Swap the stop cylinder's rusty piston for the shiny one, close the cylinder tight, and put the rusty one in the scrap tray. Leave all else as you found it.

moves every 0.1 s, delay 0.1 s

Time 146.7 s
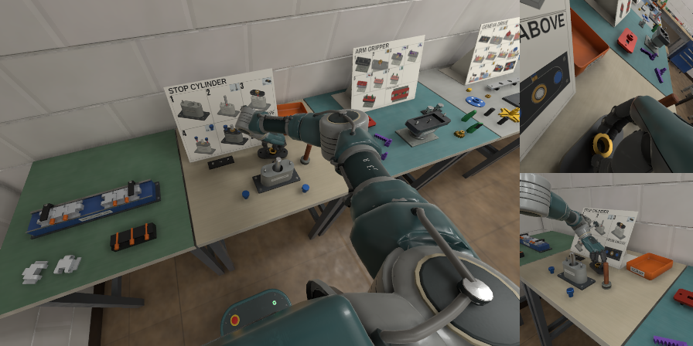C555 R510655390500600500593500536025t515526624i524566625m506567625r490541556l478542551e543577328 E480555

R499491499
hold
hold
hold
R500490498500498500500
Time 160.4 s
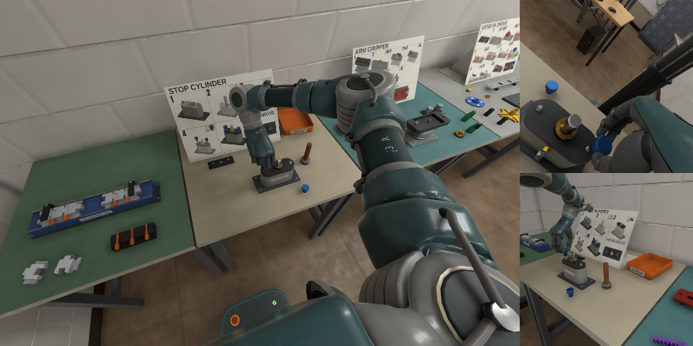C555 R500633355499600500545500411019t516528624i524562625m506562625r490543556l478541551e547558331 E480555

R501501499
R502503499
R502505498500494500500
R501505498500486500500
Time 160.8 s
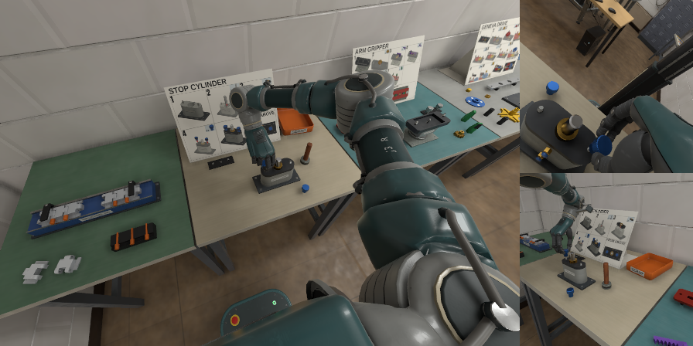C555 R501634355500600500545500411019t516528624i524562625m506563625r490543556l478541551e547559331 E480555

R499504498500481500500
R499503499501480500500t500513496i498494498
R499504499500479500500t500515496i498492498m499493497
R500502498500479500500t500516496e494495501
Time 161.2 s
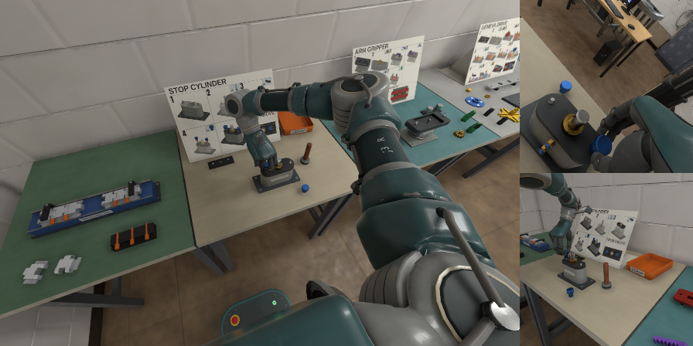C555 R501636355500600500564500423019t516528624i524562625m506562625r490543556l478541551e545559332 E480555

R500501498500485500500t500517495m500492497
R500501498500493500500
R500501499500498500500t497516495i499491497
Rm500494497
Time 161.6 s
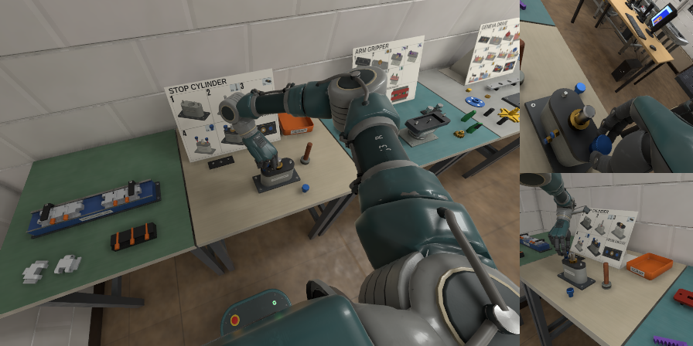C555 R501636355500600500578500438018t519529624i524562625m506561625r490543556l478541551e543557332 E480555

hold
R500501499500507500500
R500501498500526499500t495516495i499492498
R500501498500546499500
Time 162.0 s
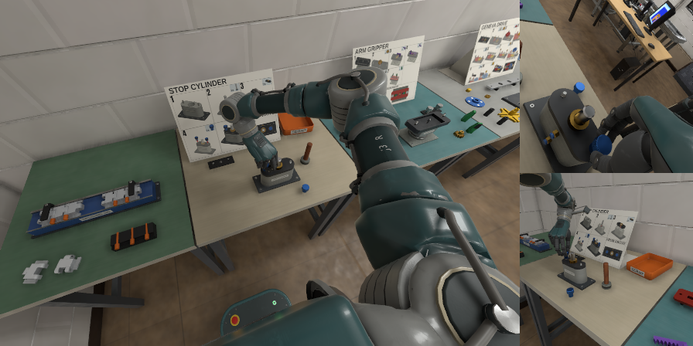C555 R501636355500600500574500433018t518529624i524562625m506562625r490543556l478541551e544557332 E480555

R500501498500556500500e520511496
R500501498501558500500
R499501498501558500500t502516496m500491497e534505492
R499501498500558500500
